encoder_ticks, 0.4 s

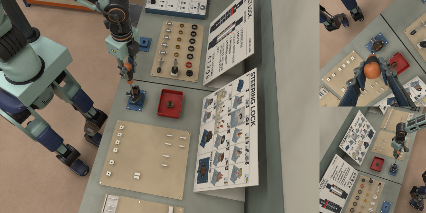R joints 2 13 30 116 -8 53 39, 392 173 1052, 0 0 -100, 10 99 0, 31. Torso joints 397. Base. Camera 762 -244 1768, -24 42 -87, 87 50 0
2065,2193,2391,3373,1958,2649,2489,31,397,0,0,2048

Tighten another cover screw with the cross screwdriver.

2140,2200,2474,3378,1933,2651,1902,22,397,0,0,2048
